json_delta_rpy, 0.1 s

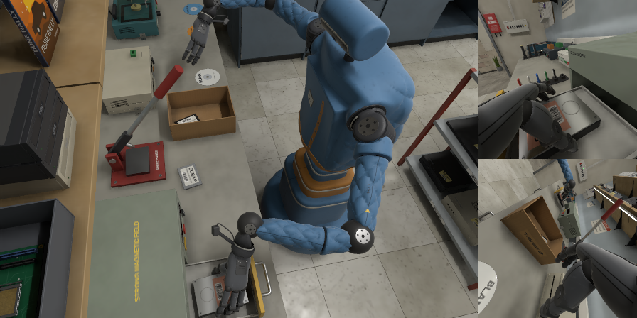R 578 -363 173, 53 -4 -85, 19 98 7, 82, tips 16 -3 124, 28 96 125, 6 96 125, -17 96 121. L 614 558 53, 47 5 -88, -4 -100 -8, 96, tips 24 -2 126, 31 -120 114, 6 -114 121, -18 -111 117. Camera 609 775 1032, -12 -55 -83, -98 19 1

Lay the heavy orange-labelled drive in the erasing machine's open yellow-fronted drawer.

{"right": {"grip": 0.86}, "left": {"index": {"index_x": 0.0, "index_y": -1.8, "index_z": -0.9}, "middle": {"middle_x": 0.0, "middle_y": -0.2, "middle_z": -0.9}, "ring": {"ring_x": 0.0, "ring_y": -0.5, "ring_z": -0.9}}}
